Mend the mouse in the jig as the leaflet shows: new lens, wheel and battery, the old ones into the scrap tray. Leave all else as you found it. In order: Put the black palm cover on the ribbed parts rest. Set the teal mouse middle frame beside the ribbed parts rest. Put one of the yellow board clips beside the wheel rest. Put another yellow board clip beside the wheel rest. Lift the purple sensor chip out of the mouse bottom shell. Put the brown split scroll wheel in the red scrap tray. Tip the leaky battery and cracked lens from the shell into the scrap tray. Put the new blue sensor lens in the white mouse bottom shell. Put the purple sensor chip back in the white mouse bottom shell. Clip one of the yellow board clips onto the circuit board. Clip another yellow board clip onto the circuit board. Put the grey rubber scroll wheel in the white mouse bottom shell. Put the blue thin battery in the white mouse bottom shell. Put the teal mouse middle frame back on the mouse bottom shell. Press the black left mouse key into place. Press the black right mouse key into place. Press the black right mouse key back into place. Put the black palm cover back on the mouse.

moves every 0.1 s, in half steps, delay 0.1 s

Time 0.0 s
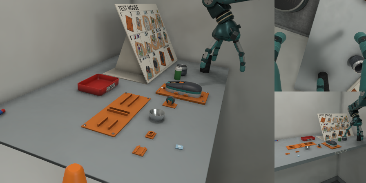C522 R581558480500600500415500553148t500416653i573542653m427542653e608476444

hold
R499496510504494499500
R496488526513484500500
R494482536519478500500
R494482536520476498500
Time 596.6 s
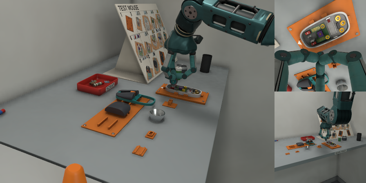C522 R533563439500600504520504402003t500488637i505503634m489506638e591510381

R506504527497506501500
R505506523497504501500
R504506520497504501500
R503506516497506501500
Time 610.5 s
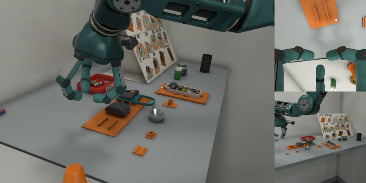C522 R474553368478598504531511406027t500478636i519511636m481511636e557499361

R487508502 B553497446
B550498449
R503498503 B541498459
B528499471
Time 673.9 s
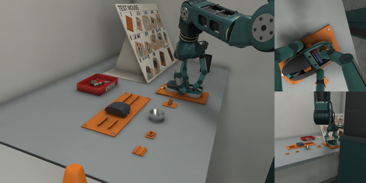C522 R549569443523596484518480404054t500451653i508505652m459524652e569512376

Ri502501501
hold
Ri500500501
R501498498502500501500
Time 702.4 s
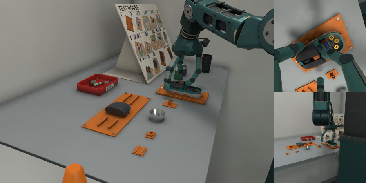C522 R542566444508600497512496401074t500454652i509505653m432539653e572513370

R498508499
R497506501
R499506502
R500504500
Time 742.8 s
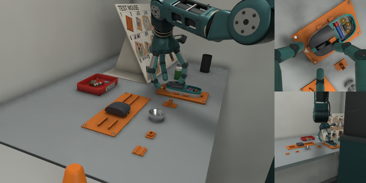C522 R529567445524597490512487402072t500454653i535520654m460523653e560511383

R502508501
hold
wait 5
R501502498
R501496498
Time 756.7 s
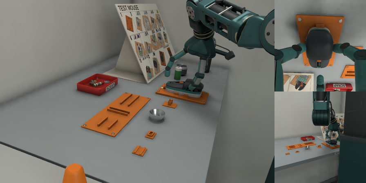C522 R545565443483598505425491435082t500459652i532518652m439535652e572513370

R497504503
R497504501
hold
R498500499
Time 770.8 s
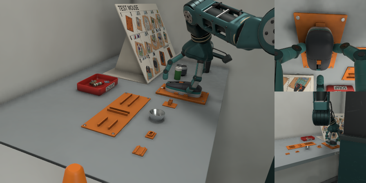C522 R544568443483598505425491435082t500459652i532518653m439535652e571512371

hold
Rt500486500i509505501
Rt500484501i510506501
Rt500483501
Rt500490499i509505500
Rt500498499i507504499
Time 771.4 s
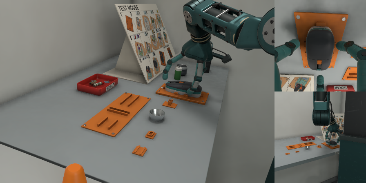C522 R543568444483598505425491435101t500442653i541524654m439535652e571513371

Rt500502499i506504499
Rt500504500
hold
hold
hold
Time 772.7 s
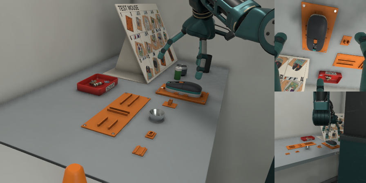C522 R540549440482598507434493426148t500417653i573542652m427542652e572513370

R486458479506476500500
R486462479506474500500
R486464479504474499500
R484466478504476501500
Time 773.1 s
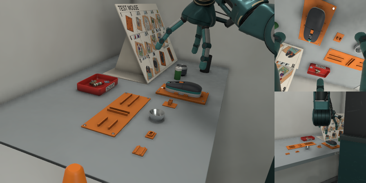C522 R537540436482598508449497414148t500415652i573542652m427542653e573512368

R485468476504480501500
R489470477504484501500
R494482487502490501500
hold
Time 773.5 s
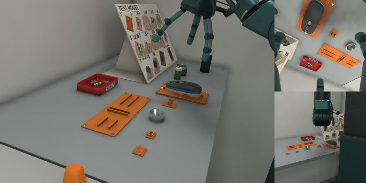C522 R534533431480598508462500408148t500415652i573542652m427542653e574512367

hold
R500500500
hold
hold
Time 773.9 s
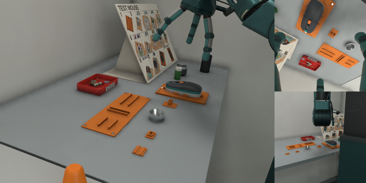C522 R534533431480598508462500407148t500415652i573542652m427542653e574512367

hold
hold
hold
hold
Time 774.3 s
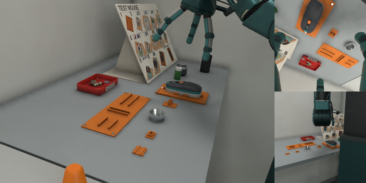C522 R534533431480598508462500407148t500415652i573542652m427542653e574512367

hold
hold
hold
hold
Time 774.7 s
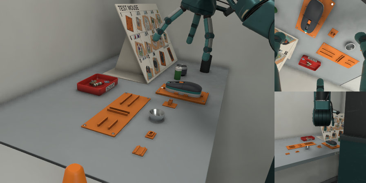C522 R534533431480598508462500407148t500415652i573542652m427542653e574512367

done
